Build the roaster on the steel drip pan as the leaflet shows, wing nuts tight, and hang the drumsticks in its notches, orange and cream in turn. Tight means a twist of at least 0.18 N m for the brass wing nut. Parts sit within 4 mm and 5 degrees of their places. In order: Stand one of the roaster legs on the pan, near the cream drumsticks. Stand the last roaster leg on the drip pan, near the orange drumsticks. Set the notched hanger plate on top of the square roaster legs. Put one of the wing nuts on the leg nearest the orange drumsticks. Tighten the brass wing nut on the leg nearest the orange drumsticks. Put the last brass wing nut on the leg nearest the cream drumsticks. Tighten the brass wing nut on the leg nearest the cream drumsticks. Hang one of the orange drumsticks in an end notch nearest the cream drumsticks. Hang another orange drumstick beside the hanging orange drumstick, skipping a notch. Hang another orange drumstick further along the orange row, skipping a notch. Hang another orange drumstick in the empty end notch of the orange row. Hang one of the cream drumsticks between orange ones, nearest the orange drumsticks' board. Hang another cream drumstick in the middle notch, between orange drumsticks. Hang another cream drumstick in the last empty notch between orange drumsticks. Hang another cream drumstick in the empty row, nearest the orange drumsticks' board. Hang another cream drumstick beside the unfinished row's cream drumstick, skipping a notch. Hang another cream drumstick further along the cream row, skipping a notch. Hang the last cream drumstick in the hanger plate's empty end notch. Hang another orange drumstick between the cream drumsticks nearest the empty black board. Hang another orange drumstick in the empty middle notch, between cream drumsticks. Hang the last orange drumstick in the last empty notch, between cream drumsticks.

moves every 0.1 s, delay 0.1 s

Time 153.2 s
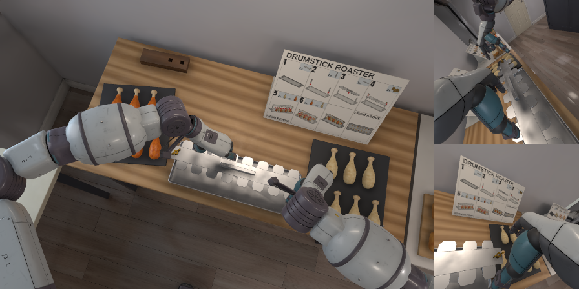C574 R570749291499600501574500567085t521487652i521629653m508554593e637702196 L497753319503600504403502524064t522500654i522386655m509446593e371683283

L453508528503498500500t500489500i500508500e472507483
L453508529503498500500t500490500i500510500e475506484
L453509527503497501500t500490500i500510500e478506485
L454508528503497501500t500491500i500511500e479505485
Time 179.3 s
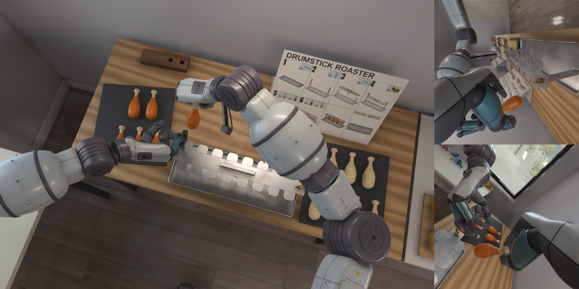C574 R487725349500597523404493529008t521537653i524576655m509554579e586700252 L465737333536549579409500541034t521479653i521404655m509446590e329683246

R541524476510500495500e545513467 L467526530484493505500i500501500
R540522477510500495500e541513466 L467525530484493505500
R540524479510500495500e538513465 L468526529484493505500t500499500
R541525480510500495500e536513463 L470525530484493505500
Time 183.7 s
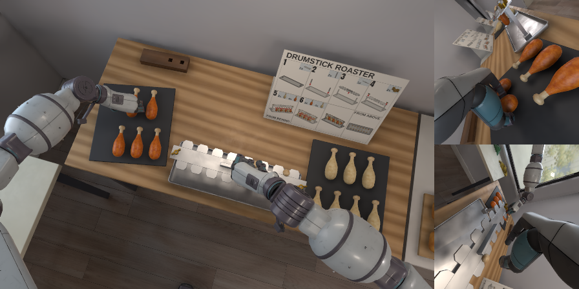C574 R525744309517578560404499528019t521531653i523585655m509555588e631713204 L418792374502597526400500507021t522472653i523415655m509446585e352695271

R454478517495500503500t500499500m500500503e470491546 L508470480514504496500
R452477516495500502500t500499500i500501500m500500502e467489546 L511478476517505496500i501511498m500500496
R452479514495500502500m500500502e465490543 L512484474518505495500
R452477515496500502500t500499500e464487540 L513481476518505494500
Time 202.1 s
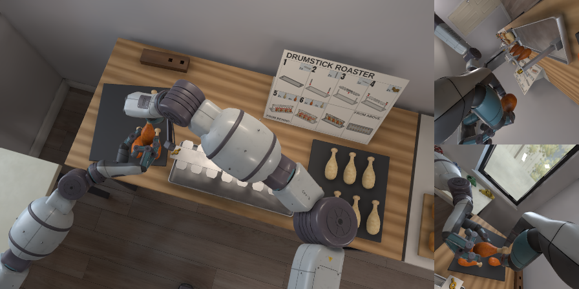C574 R450721338497598517405492529009t522535653i524576655m509554592e566700260 L445741327544493590410499544021t523470653i522412654m509444579e333761201

Rm500500496 Lt501501500i501500500e503504498
R500499500t501512497i502489497m500500496 L499499499i500499500
Rm500500496 L497501494t500501500e503507491
Ri501489497m500500496 L493501487t500503500i499497500e502508483
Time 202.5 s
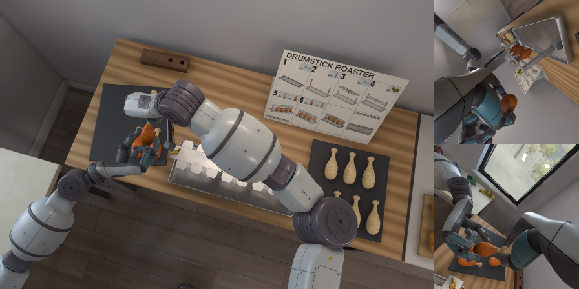C574 R450722338497598517405492529008t522536653i525575655m509554587e566700260 L445741327544493590410499544024t524471653i523410655m509444579e334762200

L488500477t499508500i499492500m500501505
R501498501m500500496 L486500470i499493500m500500507
R503499507502500499500 L488501474t499506500m500500507e504510468
R506501516504500498500m500500497 L492501484t499503500i500499500m500500507e510514478
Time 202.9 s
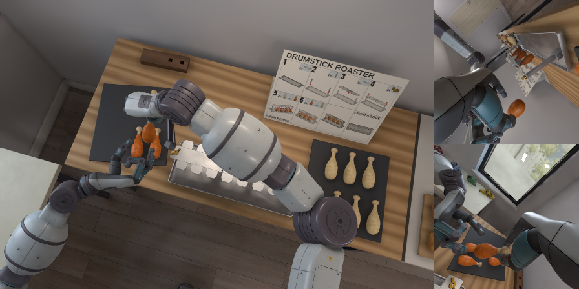C574 R451722338497598518405492529008t521536653i524575655m509554582e566700261 L440742317544494590410499544034t523478653i522403655m509444584e333765189

R513505527507500497500m500501497 L497501494m500501506e508511489
R521512531510500495500 L499501500m500501505e503504497
R529523520512501494500 Le501501500
R533531505513500494500
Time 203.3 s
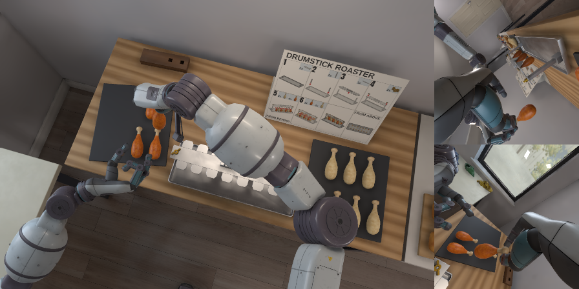C574 R458725350503596529404495529008t521536653i524575655m509555579e566700260 L438742314544493590410499544036t522480653i522403655m509445592e336769183

R536537493513500494500 Lm500500501
R536537488512500495500
R533537484511500495500
R531538482510500495500e536519476
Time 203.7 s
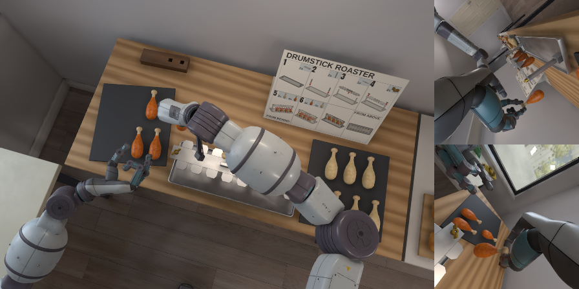C574 R473741348511588546404497528008t521536653i524575655m509555579e581708253 L438742314544493590410499544036t522480653i522403655m509445593e336769183

R528536480509500495500
R523531478508500496500
R511521480
R501511485501500499500
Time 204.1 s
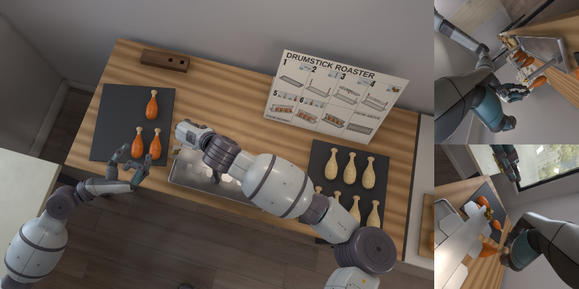C574 R485755339516580558404499528008t521536653i524575655m509555579e595717243 L438742314544493590410499544036t522480653i522403655m509445593e336769183

R497504492
hold
hold
hold
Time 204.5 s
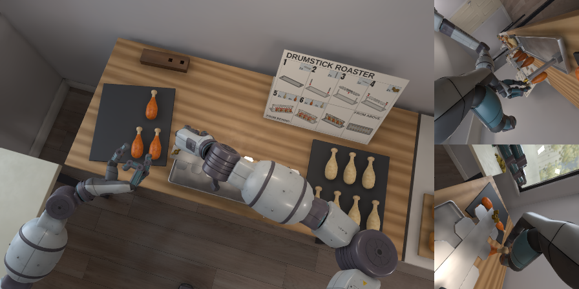C574 R484757336517580558404500528008t521536653i524575655m509555579e597720241 L438742314544493590410499544036t522480653i522403655m509445593e336769183

R498501493
R496503485
R494503479501500500500
R493501477
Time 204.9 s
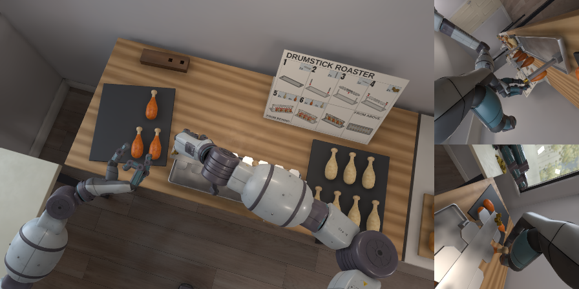C574 R483758332517580558404500528008t521536653i524575655m509555579e597721240 L438742314544493590410499544036t522480653i522403655m509445593e336769183

R495501480
R496501486t502509498i501492498m500501500
R498502493t501503499i501497499
R499502497t500499500i500501500m500499500
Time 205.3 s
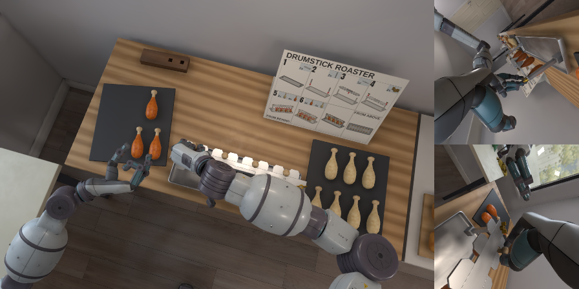C574 R481758325517579559404500528009t522536653i524575655m509555579e598723238 L438742314544493590410499544036t522480653i522403655m509445593e336769183

Rm500499500
Rt500499500
Rt500498500i500503500m500500502
R500499500t500495500i499508500m500497505
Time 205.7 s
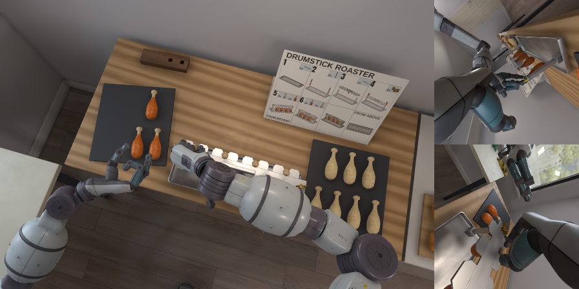C574 R481759324517579558404500528010t522535653i524576655m509555579e599724238 L438742314544493590410499544036t522480653i522403655m509445593e336769183

R500495500t500496500m500499508e501493502
R501489500t500499500m500500505
R500479499m500500504
R498472497m500500503
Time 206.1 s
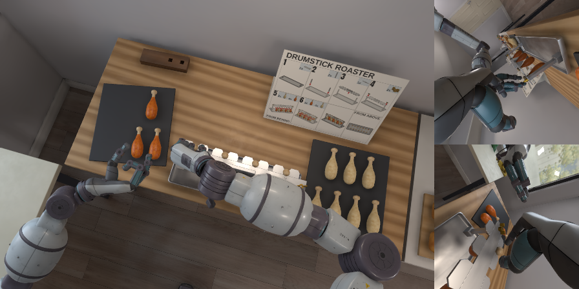C574 R481755324517579558404500528017t521531653i523584655m509553586e599721239 L438742314544493590410499544036t522480653i522403655m509445593e336769183

R498475496
R499485495m500500503
R500493497m500500503
hold
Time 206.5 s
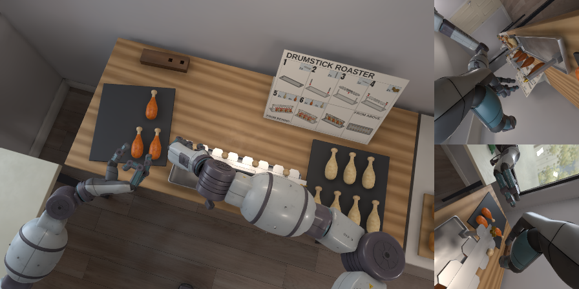C574 R480746322517579558404500528017t522532653i523584655m509553590e599717240 L438742314544493590410499544036t522480653i522403655m509445593e336769183

Rm500501502
hold
R501500500t500499500m500501502
R507500497499500500500
R517499493i500501500
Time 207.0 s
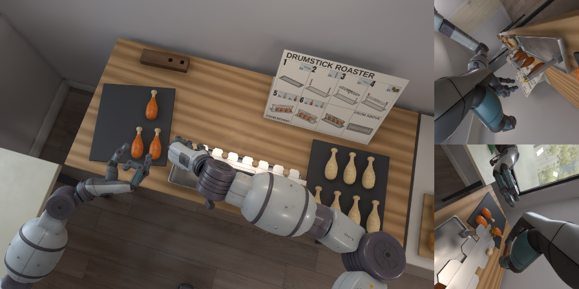C574 R481746322517580558404500528017t522531653i523584655m509554593e599716240 L438742314544493590410499544036t522480653i522403655m509445593e336769183

R531499488498500501500t500499500
R542499484497500501500t500498500i500502500e535493471
R549498481497499501500i499501500e539490465
R551497480496499501500i499502500e539490461
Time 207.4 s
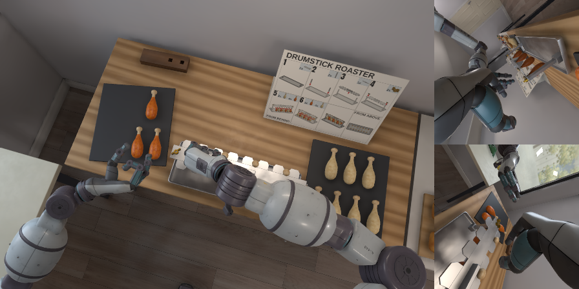C574 R495745317516581556404500528020t521530653i523586655m509554593e609715232 L438742314544493590410499544036t522480653i522403655m509445593e336769183

R552499480496500501500t500499500e537492458
R552500481496500501500t500499500e534491456 L500500500
R553501482496500501500t500498500i500501500e532490455
R553500483496500501500i500501500
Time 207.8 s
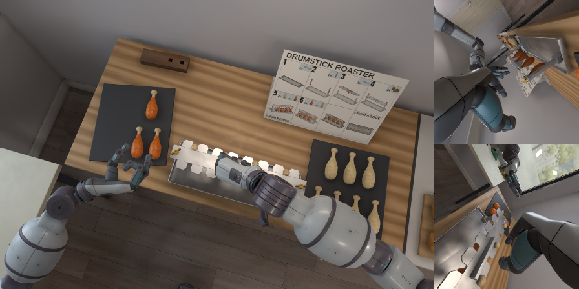C574 R517745308514584552404499527022t521529653i522587655m509554593e626711213 L438742314544493590410499544036t522480653i522403655m509445593e336769183

R552500483496500501500t500498500i500502500
R550498483496500501500
R550499483495500500500t500498500i499502500
R551499483495500500500
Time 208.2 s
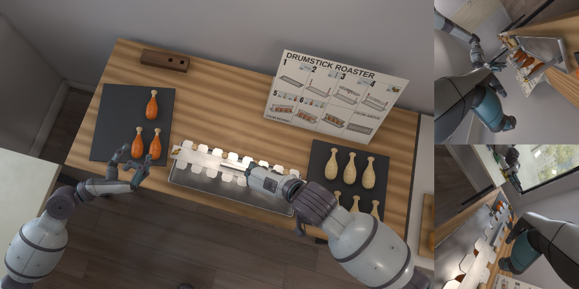C574 R539745300513587548404499527024t521527653i522589655m509554593e637708194 L438742314544493590410499544036t522480653i522403655m509445593e336769183

R550500483496500501500t500498500i499502500e515490458
R550501482496500501500i500501500e513490458
R550500481496500501500t501498500i500502500e511491459
R550500480496500501500t500499500i500501500
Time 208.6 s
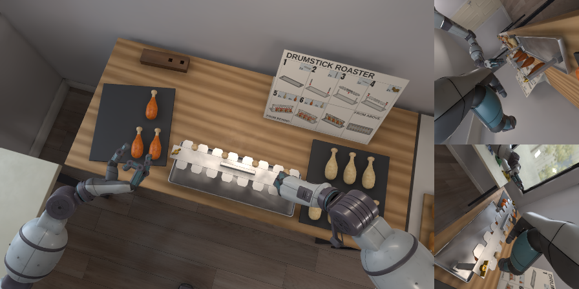C574 R561745292511589543404500526027t521525653i522591655m509554593e644704175 L438742314544493590410499544036t522480653i522403655m509445593e336769183

R551504481496500501500t500498500i500502499
R552508482496500501500
R551512484496500500500t500498500i500502500
R550514484496500500500
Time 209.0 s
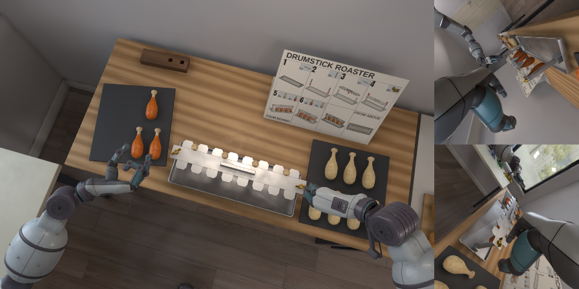C574 R583747283510592539403499526030t521523653i522593654m509554593e647702158 L438742314544493590410499544036t522480653i522403655m509445593e336769183

R548517484496500501500e501494476
R547520485496500501500
R546523485496500500500
R546526484496500500500
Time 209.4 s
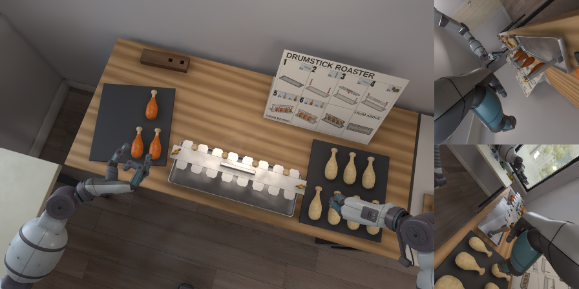C574 R604755276508594534403499526031t521523653i522594655m509554593e648700147 L438742314544493590410499544036t522480653i522403655m509445593e336769183

R545524484496500500500
R543524483496500500500
R543525482496500501500
R545526483496500501500
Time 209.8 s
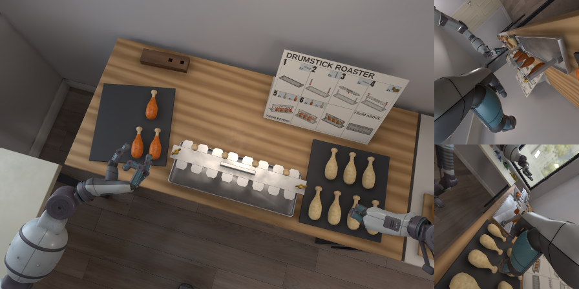C574 R623766269507595529403499525031t521522653i522594655m509554593e647700141 L438742314544493590410499544036t522480653i522403655m509445593e336769183

R542529485497500500500
R534531488497500500500e500502502
R520526494
R507519499499500499500
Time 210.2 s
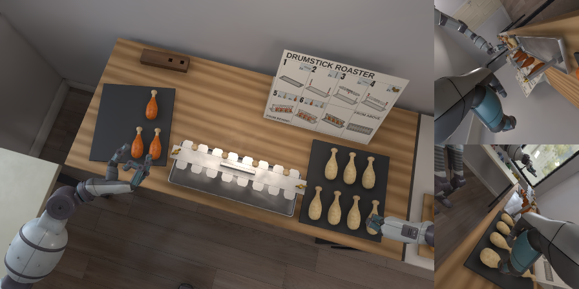C574 R640778262505597525403499525031t521522653i522594655m509554593e647701139 L438742314544493590410499544036t522480653i522403655m509445593e336769183

R500511500
hold
R500500500
hold
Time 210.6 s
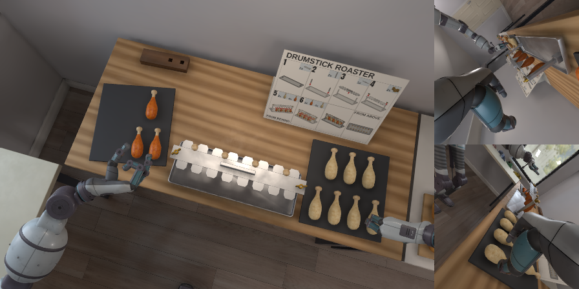C574 R640782263506597525403500525031t521522653i522594655m509554593e647702141 L438742314544493590410499544036t522480653i522403655m509445593e336769183

hold
hold
hold
R499500500
hold
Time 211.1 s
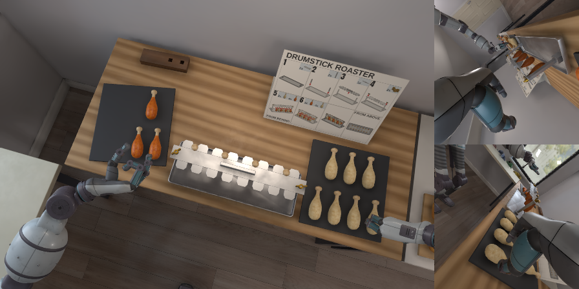C574 R640782263506597524403500525031t521522653i522594655m509554593e647702141 L438742314544493590410499544036t522480653i522403655m509445593e336769183

hold
hold
R500506500 L508498501498500501500
R500513500 L518495501495500502500
R500519500 L529492502493499503500i500501500e480470533
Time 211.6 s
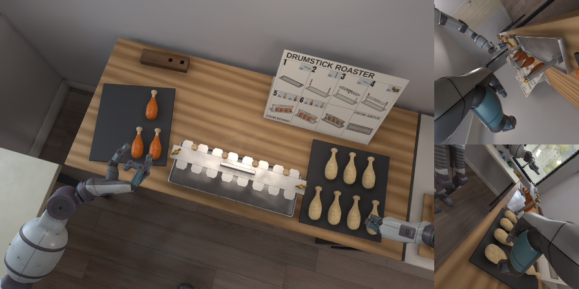C574 R640783262506597525403500525031t521522653i522594655m509554593e647703141 L439742314544495590410499544036t522480653i522403655m509445593e335767184

R501522500501500499500 L537491502491499504500e483468542
R501520500 L539490501490499503500t500499500e484461549
R501513500 L537488500490500503500t500495500i500505500m500500498e493470547
R500511500 L535490499491500503500t500499500i500501500m499500500e515505539
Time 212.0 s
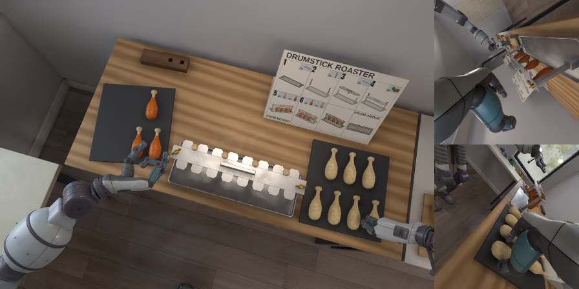C574 R640791263507597525403500525031t521522653i522594655m509554593e647705142 L454738315542508590409501542035t522480653i522404655m509445593e327752202

R500506501t500504500i500497500 L536489500491499503500t500496500i500505500m500500499e539540534
R499505500t500505500i500495500 L540490501489499504500t500501500i500499500m500500501e554550539
R501501501500500500500t500505500i500495500 L543488502488499504500e554536547
R501501501t500504500i500495500 L545489503488499504500e551520552
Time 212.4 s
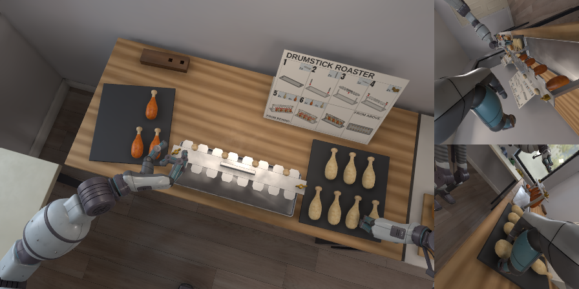C574 R640795263507597525403500525027t521525653i522591655m509554593e647706143 L470735315540523589409502541030t522477653i522408655m509445592e341764218

Rt500503500i501495500 L545489504488499504500t499500500i499500500e551511554
Rt500498500i501495500 L548488504488499504500i500501500e555505556
Rt500501500i500497500m500500499 L552488503487499505500e561500557
Rt500507499i500494499m500500497 L554487503486499505500t500499500i500502500e565494555
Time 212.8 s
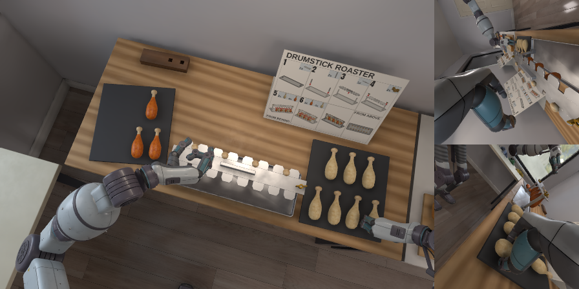C574 R640795263507597525403500525023t521527653i523587655m509554593e647706143 L490731316537540584408504538032t521478653i521406655m509445593e364770241

Rt501513498i501491498m500499496 L554487502486499505500t500500501i500501500e566489550
Ri501490498m500500496 L554488501486498505500t500499500i500502500
Rt501513498i502488498m500500496 L554485500486498505500t501500500i500501500
R500495500m500500496 L553483501486499504500t500498500i500502500
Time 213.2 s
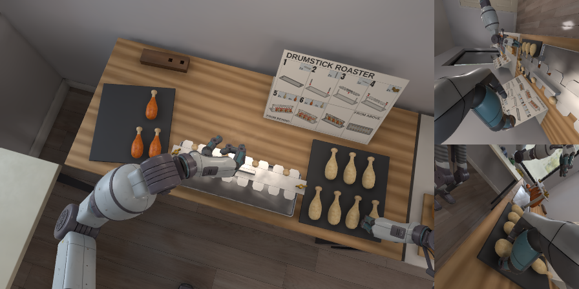C574 R640795263507597525403500525021t521528653i522585655m509553589e647706143 L513727317531559574407504535031t521478653i522407655m509445593e393766263

R501487501m500500496 L553485501486499504500t500500501i500501500
R497475504503500500500i501488497m500500496 L553486502486499505500t500499500i500502500e564475525
R490464507507499499500 L554486503486499505500i500501500
R481464512511499497500m500500496 L554485503487499504500t500498500
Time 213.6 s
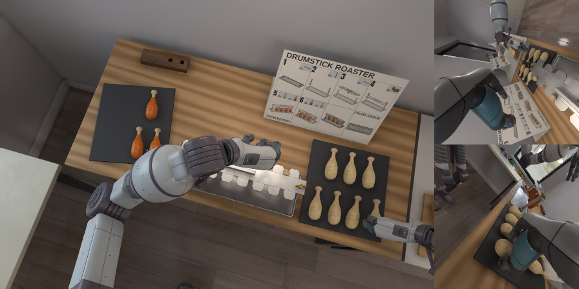C574 R640790264507596527403500525021t521529653i523586655m509554584e647705142 L536721318524576561405504532029t521477654i522409655m509445593e421755277

R472472517515498496500 L554484504487498504500t500499500e542454522
R467477521518498496500 L553485505487498504500t500498500e529440526
R465477523519498496500m500501498 L552486506487498504500e533444519
R466478524519498497500 L545497508488499503500e537467506
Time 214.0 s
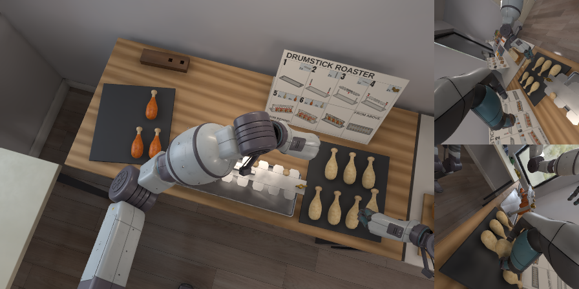C574 R629776272511588546403500523021t521529653i522585655m509554580e647701136 L560715318516588544404503529027t522475653i522409655m509445593e441735287

R468480525520497497500 L536510510492500501500
R468483525520497497500 L523520510496500500500
R467486524520498497500 L510521509
R465487524520498497500e500505506 L501514506
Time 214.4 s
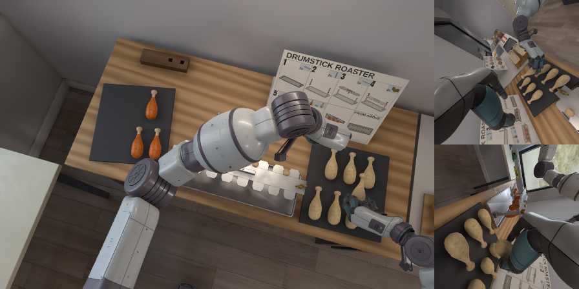C574 R616767283513571569402500520021t521529653i522585655m509555579e647701135 L576718321511594532404502528026t522474653i522409655m509445593e455726288

R462488524520498497500e500508510 L498507503
R462487525520498497500 L499501501500500499500
R463490526519498497500
R465489528519498497500
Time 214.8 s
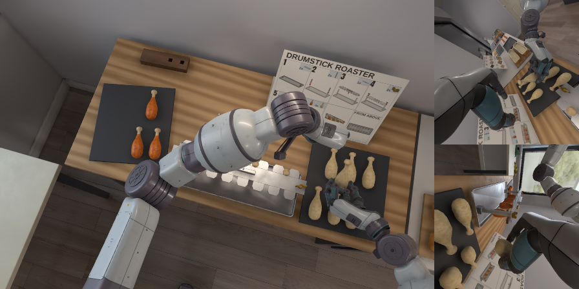C574 R600760295514548586401499517021t521529653i522585655m509555579e647705140 L576722323512594532404503527026t522474653i522409655m509445593e454728287

R465490528519497497500
R465490527519497497500
R465489526519498497500
R469485525518499498500
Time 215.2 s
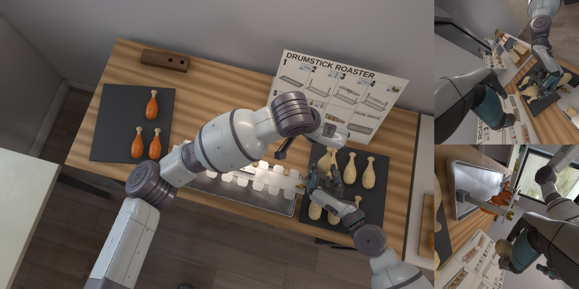C574 R585754307512523597401499512021t521529653i522585655m509555579e644722148 L576722323512594532404503527026t522474653i522409655m509445593e454728287

R475480522515499498500
R484478517510500499500e487527515
R492480510
R497486504501500500500
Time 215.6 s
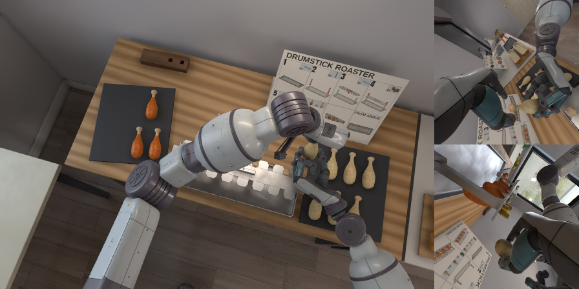C574 R574746316511502599401500511021t521529653i522585655m509555579e637740155 L576722323512594532404503527026t522474653i522409655m509445593e454728287

hold
R500499500
hold
hold
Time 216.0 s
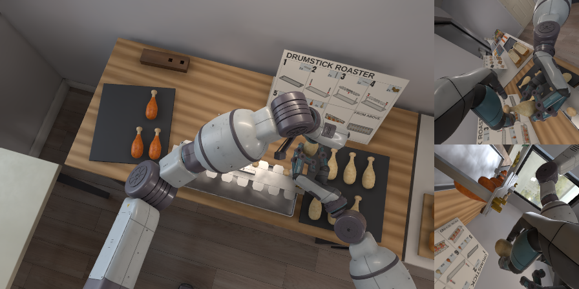C574 R573742317511501599401500511021t521529653i522585655m509555579e638738157 L576722323512594532404503527026t522474653i522409655m509445593e454728287

L497499503t500497500i501504500
L494499505t500495500i501505500
L495500504i501505500
L498502501t500495500i500505500
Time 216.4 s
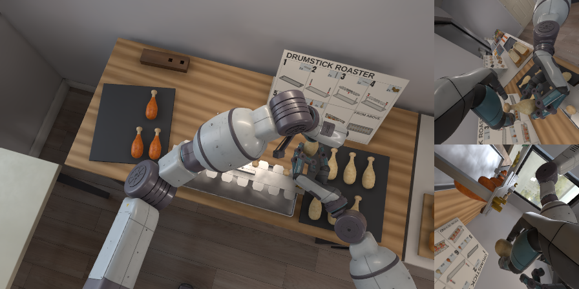C574 R573742318511501599401499511021t521529653i522585655m509555579e638738157 L575722324512594532404503527022t522472653i523413655m509445593e454728287

L500502500t500496500i500505500
Lt499496500i500505500
Lt500495500i501505500
Lt500495500i501505500
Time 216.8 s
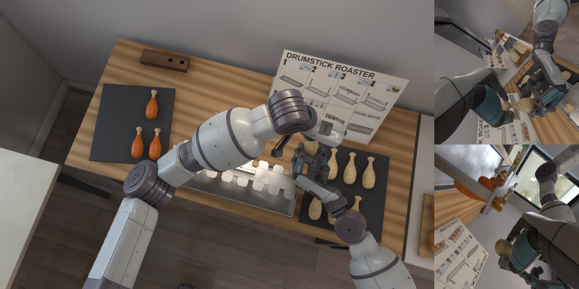C574 R573742318511501599401499511021t521529653i522585655m509555579e638738157 L575722324512594532404503527014t522467653i523418655m509445593e453729287

Lt500495500i501505500
Lt500500499i500505500
Lt500496499i500504499
Lt501491497i501507497m500500496
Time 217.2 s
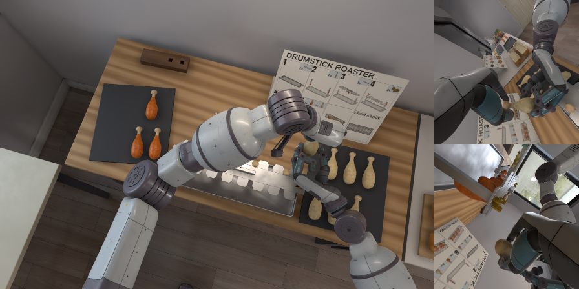C574 R573742318511501599401499511021t522529653i522585655m509555579e638738157 L574722324512594532404503527009t521464654i524423655m509445593e453729287

Lt501491498i501506498m500500497
Lt500498500i500502500m500501500
Lt500502501i500499501m500500502
Lt500503500m500500502
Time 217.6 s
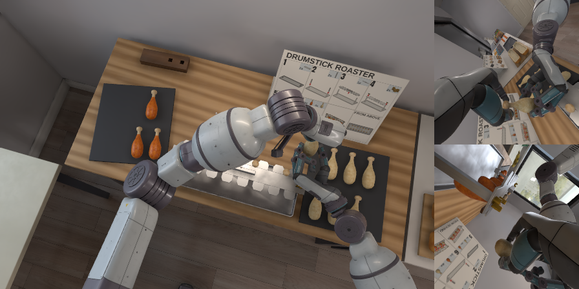C574 R573742318511501599401499511021t522529653i522585655m509555579e638738157 L574722324512594532404503527008t522463653i524423655m509446590e453729287

Lt500502500i500499500
Lt500502500i500499500m500500501
Lt500503500i499497500
Lt500506500i499492500
Lt500508500i499490500
